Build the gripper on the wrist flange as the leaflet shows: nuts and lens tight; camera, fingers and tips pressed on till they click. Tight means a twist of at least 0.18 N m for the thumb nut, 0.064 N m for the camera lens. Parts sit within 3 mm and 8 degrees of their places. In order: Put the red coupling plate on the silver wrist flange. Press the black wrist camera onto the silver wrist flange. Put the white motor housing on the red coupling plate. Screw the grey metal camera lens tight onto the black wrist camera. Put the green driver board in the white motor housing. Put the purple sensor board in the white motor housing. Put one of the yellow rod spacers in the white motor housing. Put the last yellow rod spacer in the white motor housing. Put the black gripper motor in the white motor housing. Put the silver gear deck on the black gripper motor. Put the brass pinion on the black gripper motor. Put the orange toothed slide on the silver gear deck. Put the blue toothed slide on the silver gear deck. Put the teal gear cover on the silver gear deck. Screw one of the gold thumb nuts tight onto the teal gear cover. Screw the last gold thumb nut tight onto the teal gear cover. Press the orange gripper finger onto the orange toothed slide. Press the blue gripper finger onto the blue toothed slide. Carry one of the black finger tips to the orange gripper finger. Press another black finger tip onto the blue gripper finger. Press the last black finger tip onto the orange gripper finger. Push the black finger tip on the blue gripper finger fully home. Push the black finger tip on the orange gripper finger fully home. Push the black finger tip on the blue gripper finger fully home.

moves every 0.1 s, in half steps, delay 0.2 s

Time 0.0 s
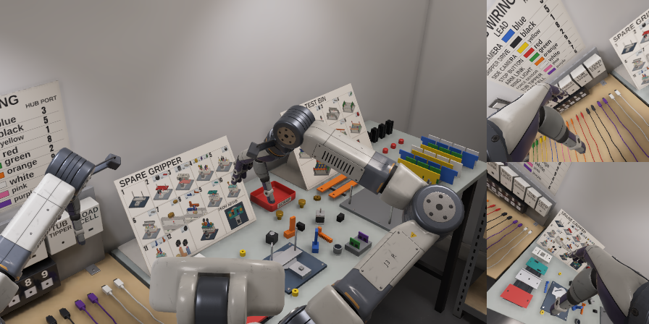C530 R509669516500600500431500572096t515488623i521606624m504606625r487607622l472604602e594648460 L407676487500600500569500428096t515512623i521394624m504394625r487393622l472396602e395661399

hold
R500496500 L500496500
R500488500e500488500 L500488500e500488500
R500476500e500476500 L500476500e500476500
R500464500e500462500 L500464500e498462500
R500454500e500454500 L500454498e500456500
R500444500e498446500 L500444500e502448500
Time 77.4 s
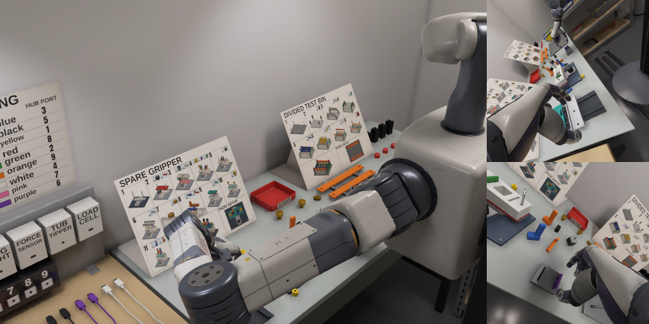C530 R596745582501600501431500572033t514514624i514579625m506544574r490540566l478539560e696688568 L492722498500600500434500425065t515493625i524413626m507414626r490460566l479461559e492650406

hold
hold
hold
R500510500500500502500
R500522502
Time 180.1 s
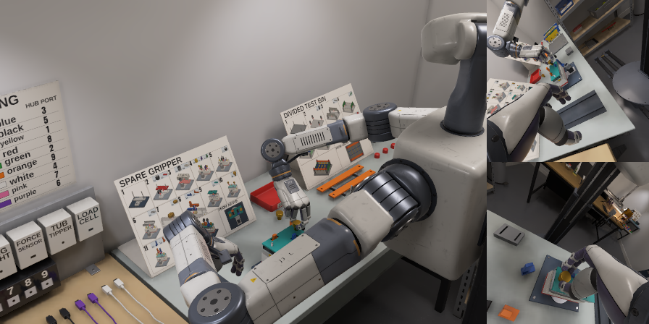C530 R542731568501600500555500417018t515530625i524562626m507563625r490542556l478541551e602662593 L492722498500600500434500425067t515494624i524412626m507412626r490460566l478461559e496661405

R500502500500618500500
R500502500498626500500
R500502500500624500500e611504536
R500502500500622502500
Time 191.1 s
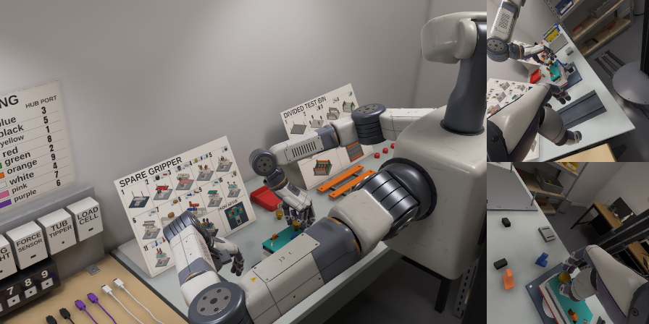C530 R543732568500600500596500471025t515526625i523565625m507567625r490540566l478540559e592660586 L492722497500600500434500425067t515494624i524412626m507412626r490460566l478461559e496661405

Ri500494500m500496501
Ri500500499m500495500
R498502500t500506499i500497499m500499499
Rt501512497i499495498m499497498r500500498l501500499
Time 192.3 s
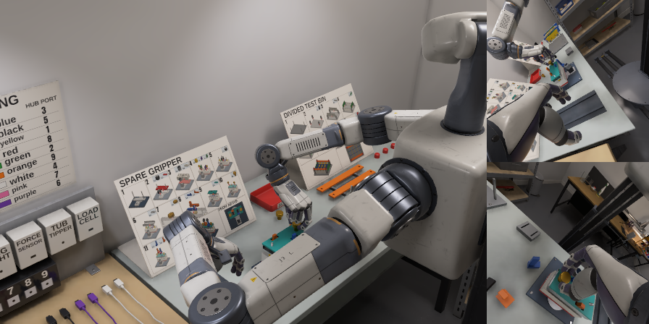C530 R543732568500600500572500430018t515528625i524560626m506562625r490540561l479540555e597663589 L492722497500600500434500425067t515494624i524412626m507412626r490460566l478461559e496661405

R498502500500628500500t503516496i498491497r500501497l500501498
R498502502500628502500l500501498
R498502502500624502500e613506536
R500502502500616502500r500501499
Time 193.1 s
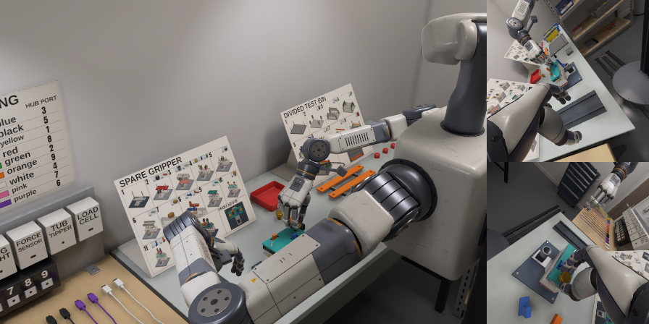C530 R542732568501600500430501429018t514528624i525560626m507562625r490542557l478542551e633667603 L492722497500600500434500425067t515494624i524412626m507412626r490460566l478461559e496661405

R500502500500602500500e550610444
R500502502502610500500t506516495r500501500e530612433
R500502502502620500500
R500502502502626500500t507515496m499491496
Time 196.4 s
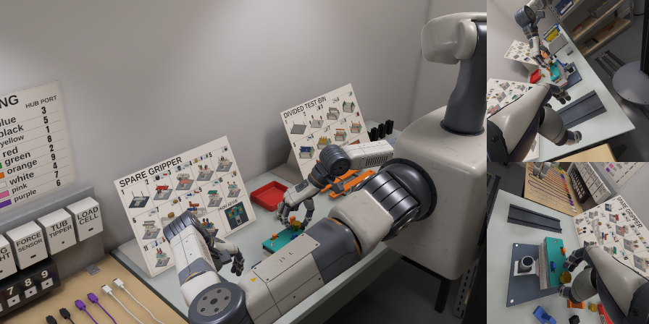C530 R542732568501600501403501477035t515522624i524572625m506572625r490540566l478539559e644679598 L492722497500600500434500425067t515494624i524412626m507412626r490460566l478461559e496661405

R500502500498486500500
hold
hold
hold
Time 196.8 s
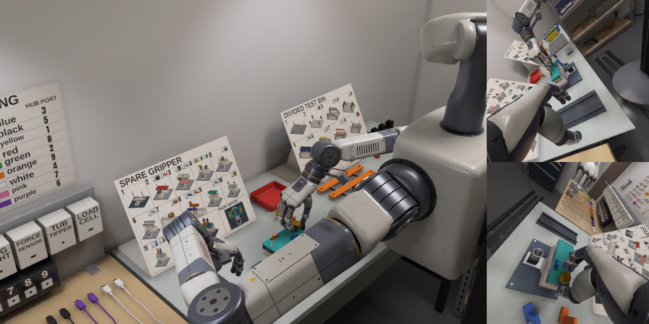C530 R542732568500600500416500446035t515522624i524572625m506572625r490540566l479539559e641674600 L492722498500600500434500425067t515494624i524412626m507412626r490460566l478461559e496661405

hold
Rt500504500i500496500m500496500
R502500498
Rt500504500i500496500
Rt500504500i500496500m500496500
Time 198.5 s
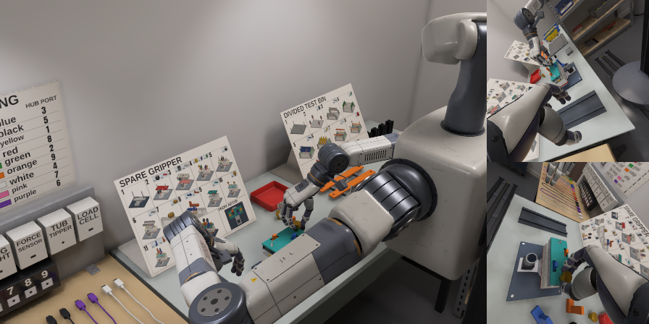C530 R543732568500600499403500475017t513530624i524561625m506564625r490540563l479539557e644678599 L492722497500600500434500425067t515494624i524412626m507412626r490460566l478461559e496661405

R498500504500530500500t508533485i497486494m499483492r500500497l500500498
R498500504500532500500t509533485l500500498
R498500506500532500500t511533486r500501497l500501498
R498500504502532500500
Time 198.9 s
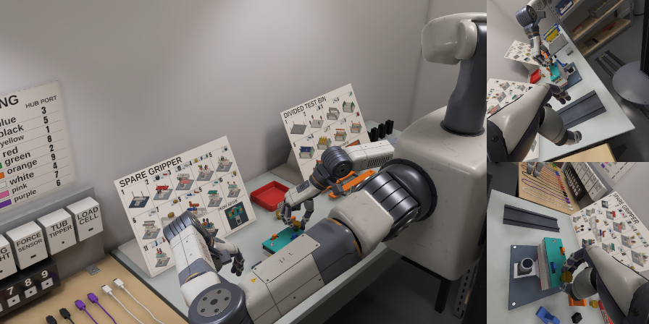C530 R543732567500600500400500494016t510531623i525559624m506564625r490540560l479539554e645681597 L492722497500600500434500425067t515494624i524412626m507412626r490460566l478461559e496661405

R498500506502532500500
R498500504500530500500t513533485m498482491r499501499l500501499e494514490
R498500504500520500500
hold
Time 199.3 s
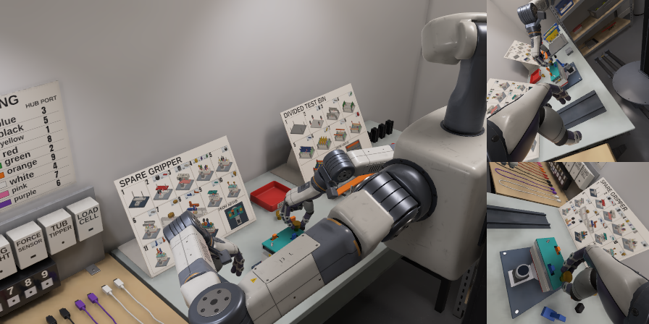C530 R543732568500600500401500514015t509531623i525559624m507564625r490541557l479540552e645685594 L492722497500600500434500425067t515494624i524412626m507412626r490460566l478461559e496661405

Rt515533485i496486494r500501499l500501499
hold
hold
Rt508517495i497493498m501491497
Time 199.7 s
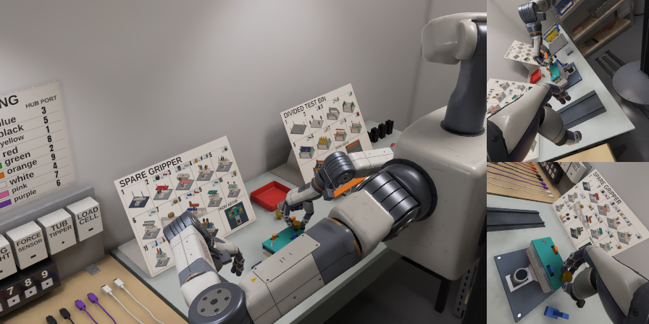C530 R543732568500600500402500522015t509532623i525559624m504564624r490542557l478541552e644686593 L492722497500600500434500425067t515494624i524412626m507412626r490460566l478461559e496661405

Rt499500500i499500500m500500501l500499501
Rt500498500i500502500m500502500r500499501
R500500504t500496500i501504500m499504500
Rt502492500i500509500m500509500r500499502l501500501
Rt504492500i500510500m501507500r500498503l501498503
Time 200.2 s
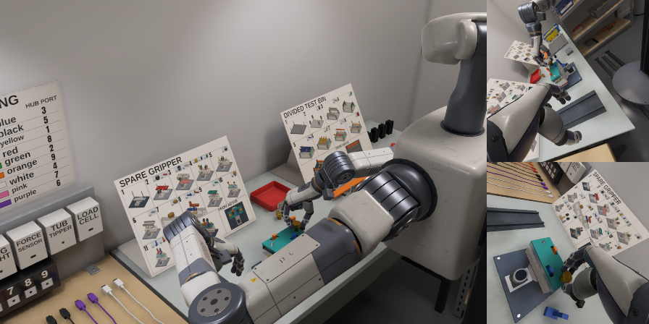C530 R542732568499600500403499522019t509529624i525561625m504564625r490542556l478541552e644686593 L492722497500600500434500425067t515494624i524412626m507412626r490460566l478461559e496661405

Rt505495500i498508500m502503500r500499505l501498503
Rt504499500i498503500l501498503
Ri499501501r500500503l500500505
Rt501501501r500500502
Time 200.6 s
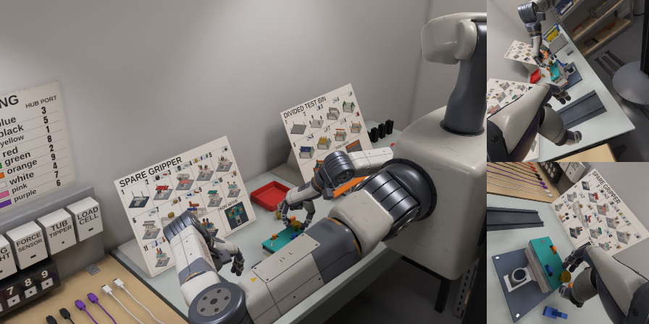C530 R542732568500600500403500523036t512521624i525571625m505572625r490540560l478539554e644686593 L492722498500600500434500425067t515494624i524412626m507412626r490460566l478461559e496661405

Rr500500502
Rr500500502
Rr500500502l501500501
Rt500506500i500494500m500496501r500501502
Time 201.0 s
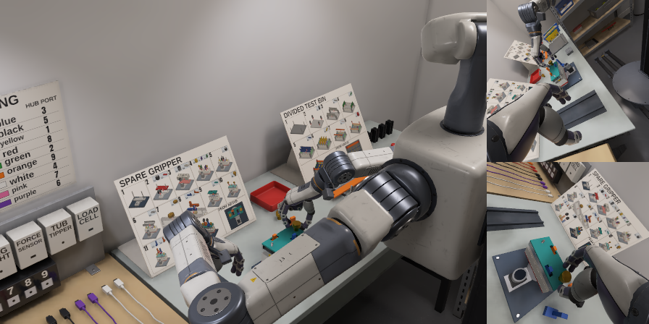C530 R542732568500600500403500523035t515522625i524572626m506571625r490540564l478539559e644686593 L492722498500600500434500425067t515494624i524412626m507412626r490460566l478461559e496661405

R498500500
Rt500506500i499494500m500495500
Rt500505500i499494500m500494500
Rt501500500i500494500m500494500
Ri500494500m500495500
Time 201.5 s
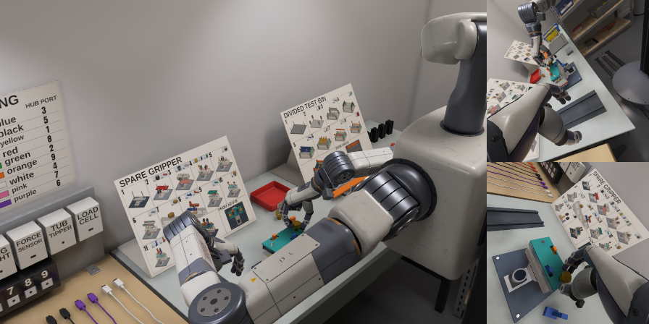C530 R542732568500600500403500523024t515527625i524566626m506567626r490540566l479539560e644686593 L492722497500600500434500425067t515494624i524412626m507412626r490460566l478461559e496661405

Rt500504499i500498499m500499499
Rt501518495i499493497m500494497r500500499l500500498
Rt503531489i498487495m500488494r500500497
Rt505538483i497483493m499483492l501500497
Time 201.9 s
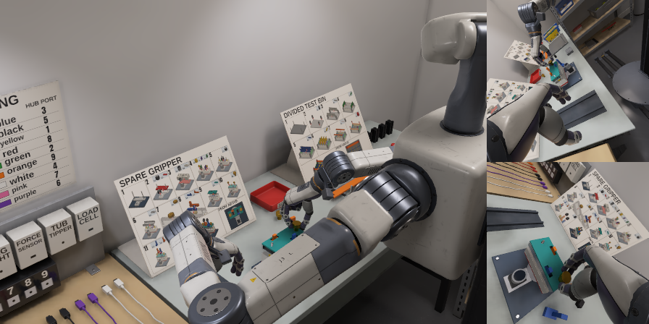C530 R542732568500600500403500523021t515527625i524562626m506563626r490541566l479539560e644686593 L492722498500600500434500425067t515494624i524412626m507412626r490460566l478461559e496661405

Ri497482493r500500497
Rt504536484r500500497l501500497
hold
Rr500500497l500500498
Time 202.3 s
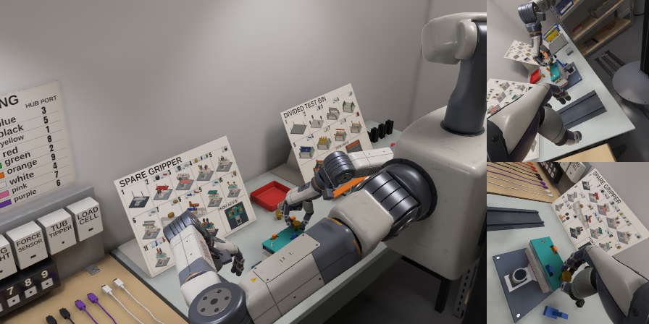C530 R542732568500600500403500523016t515531624i525561625m504562625r490540563l479539557e644686593 L492722497500600500434500425067t515494624i524412626m507412626r490460566l478461559e496661405

R498500500500502500500r500500497l500500498
R498500500500512500500
R498500500500522500500i495482493r500501497l500501498
R498500500500528500500
R498500500500530500500
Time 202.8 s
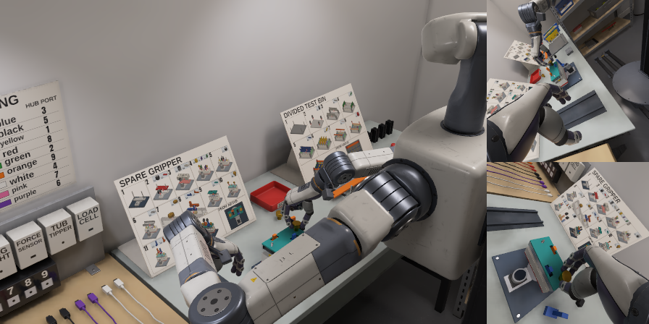C530 R542732568500600500403500525016t515530624i525561625m504561625r490540559l479540554e644687593 L492722497500600500434500425067t515494624i524412626m507412626r490460566l478461559e496661405

R498500502500532500500m501484492r499501499l500501499
R500500502500532500500
R500500504502532500500
R500500504502532500500t511536484i497484493r500502499l500501499
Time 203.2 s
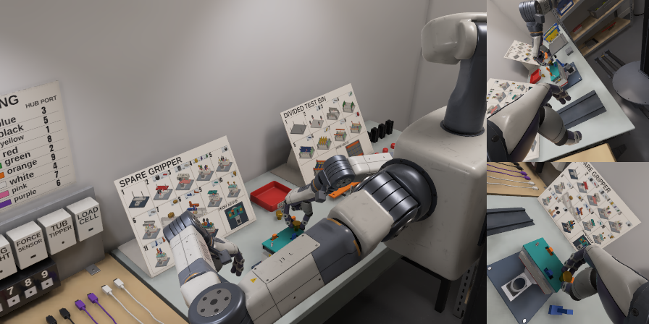C530 R542732568500600500410500543016t511530624i524560625m504562625r490541557l479541552e642690590 L492722497500600500434500425067t515494624i524412626m507412626r490460566l478461559e496661405

R500500504500532498500
R502500504500532498500
R502500506500532500500t515536484m500481491
R502500506502532500500e478510485
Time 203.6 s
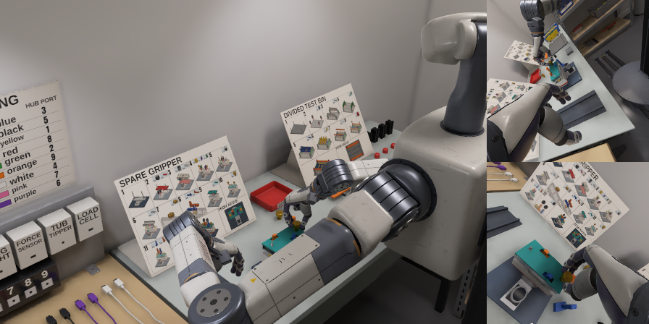C530 R542732567499600500420500560015t508531624i524559625m505564625r490543556l478542551e639694586 L492722497500600500434500425067t515494624i524412626m507412626r490460566l478461559e496661405

R502500504500532500500
R502500504500532498500t517536484
R502500504500532498500
R504500504502532498500t518536483
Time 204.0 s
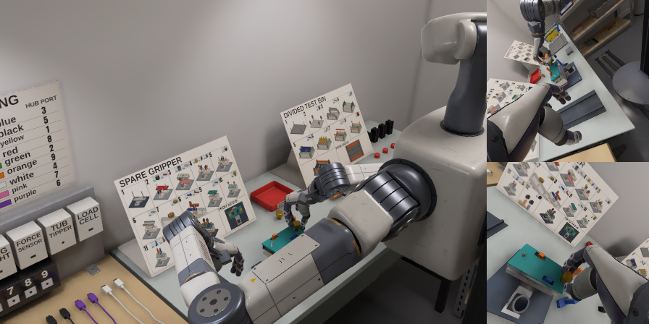C530 R542732568499600500433499574015t507531624i524559625m505564625r490543556l478542551e635697583 L492722497500600500434500425067t515494624i524412626m507412626r490460566l478461559e496661405

R504500504500522500500
R504500504500512500500
Rt519536483i496484493
hold
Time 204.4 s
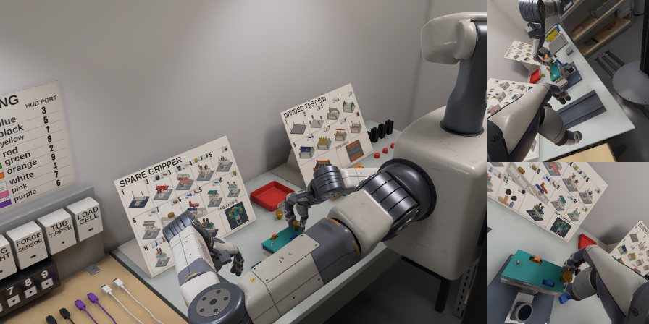C530 R542732568499600500447500585015t508531624i524559625m505564625r490543556l478542551e632699579 L492722497500600500434500425067t515494624i524412626m507412626r490460566l478461559e496661405

Rt506532485i497484493m500479490
Rt495500501i500493498m500493497
Rt493482507i502501501m500506502
Rt492480507i501504501m499509502
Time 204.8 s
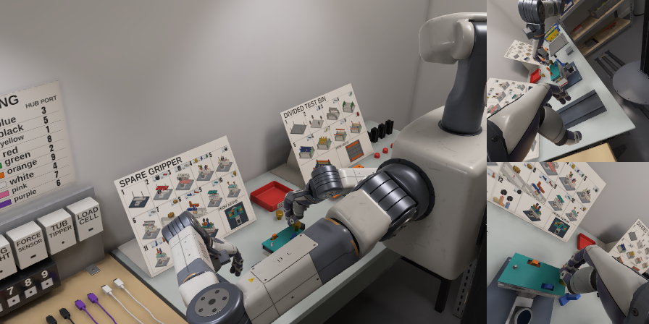C530 R541732569499600500449499586000t528552616i521557624m505558624r490543556l478542551e631699579 L491722498500600500434500425067t515494624i524412626m507412626r490460566l478461559e496661405

Rt492478507i501505500m500510502
Rt490470507i501510500m500511500r500499502l500499501
Rt487466507i501510501m501506500r500496504l501497503
Rt485463507r500499505l500498504
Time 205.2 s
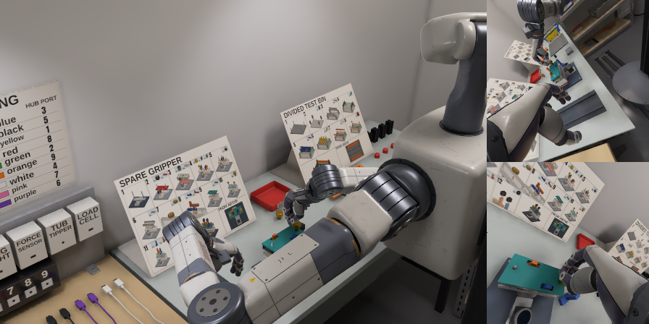C530 R541731569499600500449499586000t529548617i523560625m505566626r490543556l478542551e631699579 L492722497500600500434500425067t515494624i524412626m507412626r490460566l478461559e496661405

Rt485478501i500504500r500499503l501498506
Rt496500500r500501505
Rt501509500l501500504
Rt504511500l500500502
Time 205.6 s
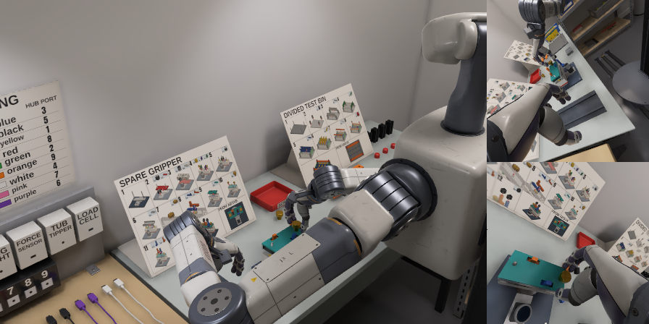C530 R543732568499600500449500586044t514512625i524570626m506572625r490541560l478540555e632699579 L492722498500600500434500425067t515494624i524412626m507412626r490460566l478461559e496661405

Rr500500502l500500502
Rt501503500
Rr500499501
Rt500501500r500499501
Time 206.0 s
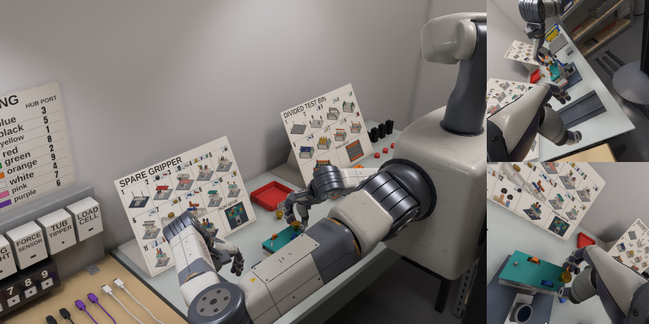C530 R542732568500600500449500586036t515521625i524571625m506572625r490541564l478539559e631699579 L492722497500600500434500425067t515494624i524412626m507412626r490460566l478461559e496661405

R498500500500496500500
R500500500500472500500
R500500500500448500500
R502500500500430500500
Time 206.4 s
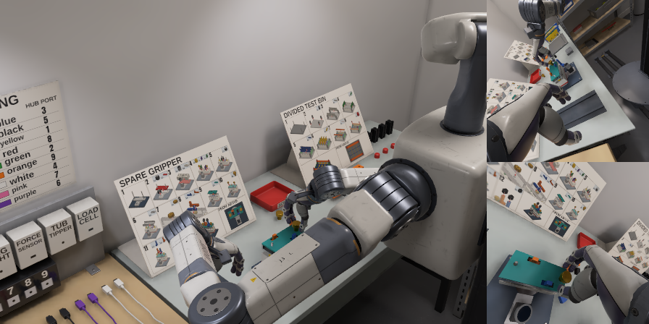C530 R542732568500600500447500585035t515522625i524571625m506572625r490540566l479539560e631699579 L492722497500600500434500425067t515494624i524412626m507412626r490460566l478461559e496661405

R502500500500430500500e542458549
R502500500500452500500
hold
hold
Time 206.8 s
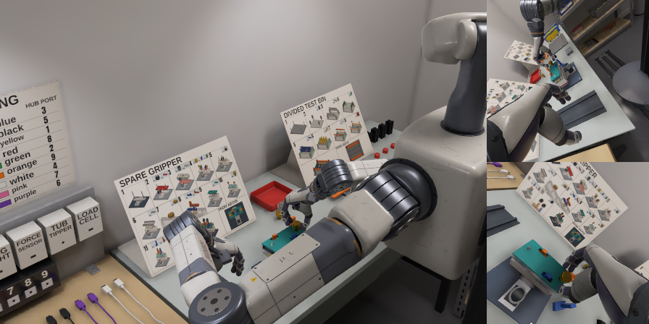C530 R542732568500600501417500556034t515522625i524571625m506572625r490540566l479539560e639694586 L492722498500600500434500425067t515494624i524412626m507412626r490460566l478461559e496661405

hold
R500500500
Rt500505500i500496500m500495500
hold
Rt500505500i500496500m500495500
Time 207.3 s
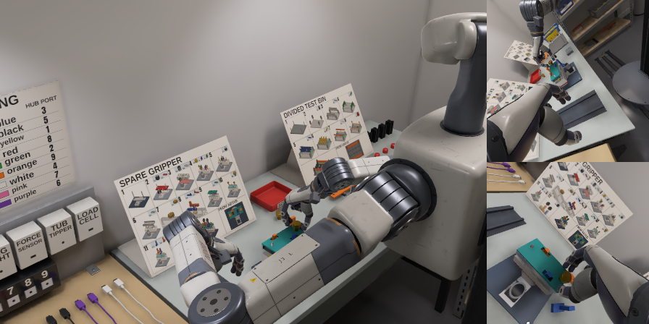C530 R542732568500600500415500552034t515522625i524571625m506572625r490540566l479539560e640692588 L492722497500600500434500425067t515494624i524412626m507412626r490460566l478461559e496661405

Rt500505500i500496500m500495500
Rt500505500i500496500m500495500
Rt500500499i500496501m500495500
Rt500499499i500496500m500499499
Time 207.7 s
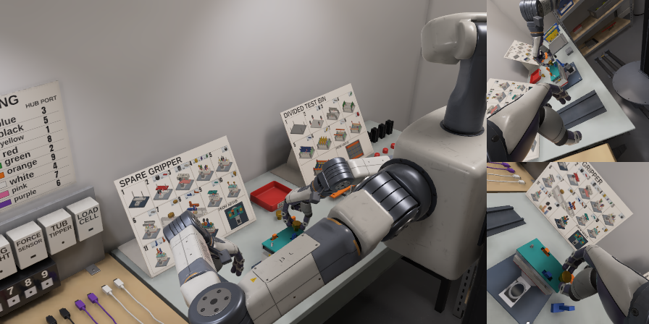C530 R542732568500600500415500552024t515527625i524567625m506566626r490540566l479539560e640692588 L492722497500600500434500425067t515494624i524412626m507412626r490460566l478461559e496661405

Ri500495500
Rt500501500i500498499m500498499
Rt501515497i499494498m500492498r500500499l500500499
Rt503526492i498489496m500487495r500500497l501500497
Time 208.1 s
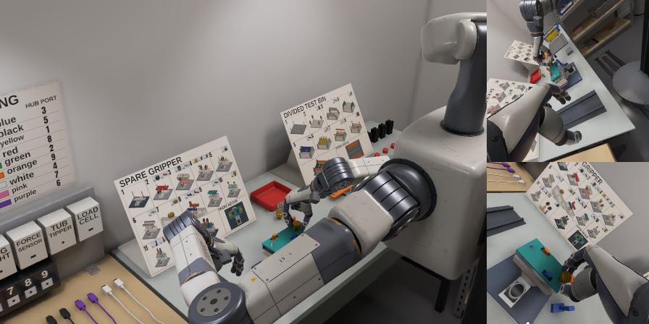C530 R542732568500600500415500552022t515526624i524562626m506564625r490540566l479539560e640692588 L492722498500600500434500425067t515494624i524412626m507412626r490460566l478461559e496661405

Rt503526491i498488496m500487495
Rt502526490i498487495m499486494r500500497
Ri497486495r500500497l501500497
Rt502526490
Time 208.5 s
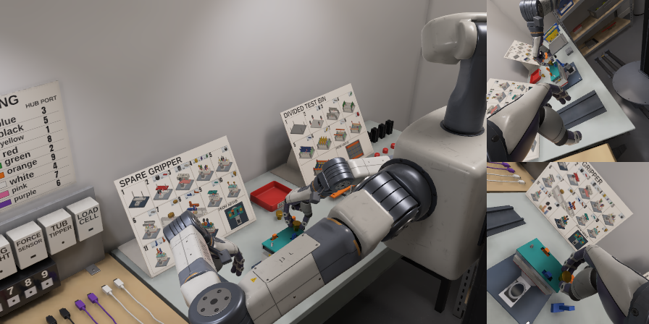C530 R542732568500600500415500552018t515530624i524561625m507562625r490540563l479539557e640692588 L492722498500600500434500425067t515494624i524412626m507412626r490460566l478461559e496661405

Rt503527490m500485494r500500497
R500500500500506500500r500500497l500500498
R500500502500516500500l500500498
R500500500500526500500t503528489i498486495m499485493r500501498l500501498
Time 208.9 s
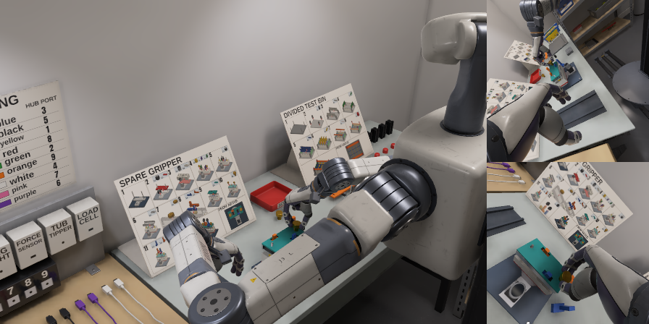C530 R542732568500600500415500552017t515530624i524561625m506562625r490540560l479539555e640692588 L492722497500600500434500425067t515494624i524412626m507412626r490460566l478461559e496661405

R500500500500530500500t504530488i498485495m499484493
R500500500500532500500t505533486i497484494m499482491r499501499l500501499
R500500502500530500500t507535485i497484494m499481491r499501499l500501499
R502500502500530500500
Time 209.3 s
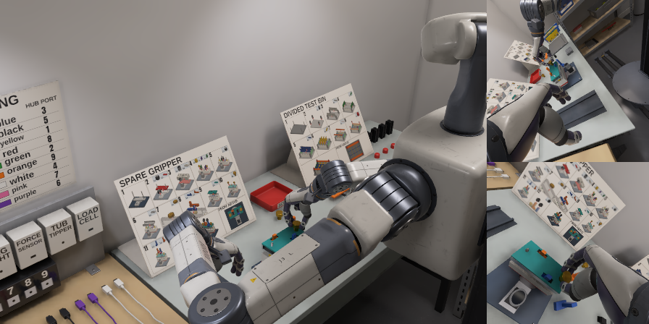C530 R542732568499600500424499565017t512530624i524560625m506563626r491541558l479540552e638694586 L492722497500600500434500425067t515494624i524412626m507412626r490460566l478461559e496661405

R502500502500532498500m499480490r500501499l500501499
R500500502500532498500t510535484r500501499
R500500502500532500500
R500500500500530500500t512535484r500501499
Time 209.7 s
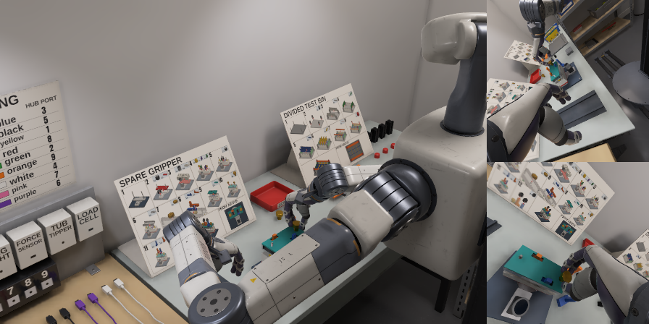C530 R542732568500600500439500579016t510530624i525559625m507563626r490542557l478541551e635698582 L492722497500600500434500425067t515494624i524412626m507412626r490460566l478461559e496661405

R502500500500532500500e477508481
R502500500500532500500t515534484m496479489
R502500500500532500500
R502500500500532498500t518534484m496478489
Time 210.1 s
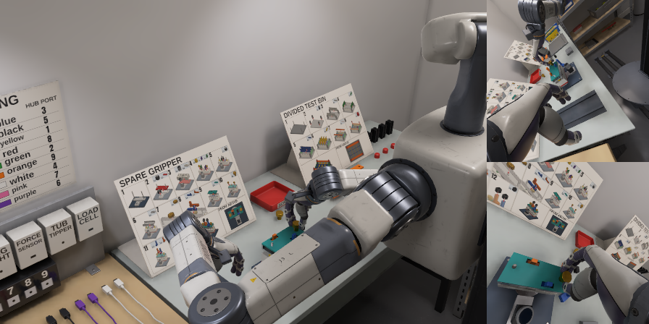C530 R542732568499600500455500589015t508531623i526558625m510563626r490543556l478541551e630700577 L492722497500600500434500425067t515494624i524412626m507412626r490460566l478461559e496661405

R502500500500532498500
R500500500500526500500t519534484i495484493
hold
Rt520535483m493478489
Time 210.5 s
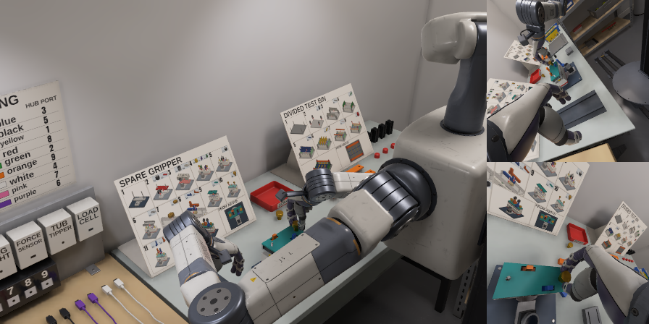C530 R543732569500600500474500597016t509531623i526559625m512563625r490543556l478541551e626702574 L492722498500600500434500425067t515494624i524412626m507412626r490460566l478461559e496661405

hold
Rt521536482m493477488
Rt515528490i496487495m494481491
Rt506510498i498496499m497494498
Rt500499500i500501500m501501500
Rt500497500i500503500m502503500
R500500498t501495500i500505500m502505500
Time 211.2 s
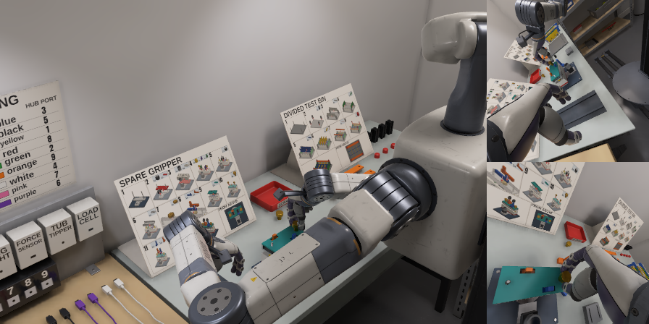C530 R542732568499600500477499597017t508530624i526560625m510563626r490543556l478541551e625702572 L492722498500600500434500425067t515494624i524412626m507412626r490460566l478461559e496661405

Rt504491500i501512499m499509499r500500503l500500503
Rt505493501i498510500m496509499r500499504l500499503
Rt505497501i498506500m496504500r500498507l501498506
Rm496499500r500499504
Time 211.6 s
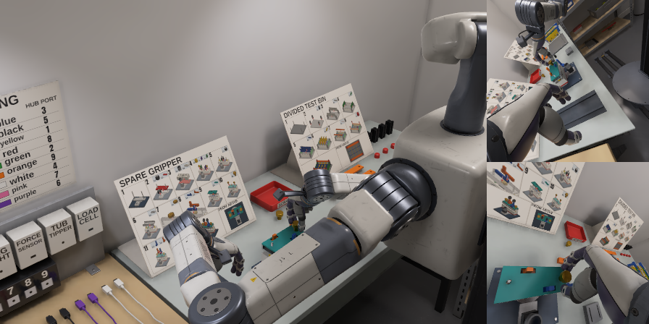C530 R542732568500600500478500597032t510523624i527568625m511571625r490542557l478541552e625702572 L492722497500600500434500425067t515494624i524412626m507412626r490460566l478461559e496661405

Rt502501500r500500504l500500503
Rr500500502l500500502
Ri499500500r500500502l500500502
Rr500500502
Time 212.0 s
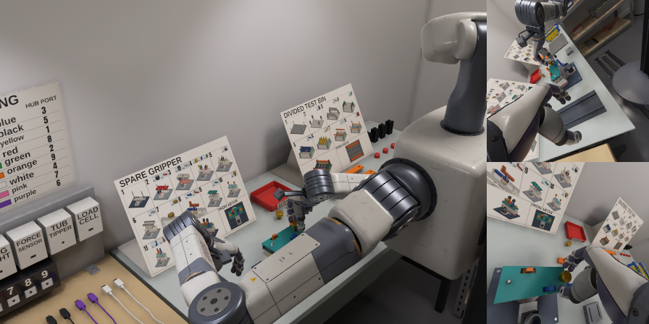C530 R542732568500600500478500597035t514522624i524572625m507572625r490541564l478540558e625702572 L492722497500600500434500425067t515494624i524412626m507412626r490460566l478461559e496661405

Rr500500502
R500500500500478500500r500499501
R498500500500436498500r500499501e544476549
R500500502500400500500
R502500502498386500500
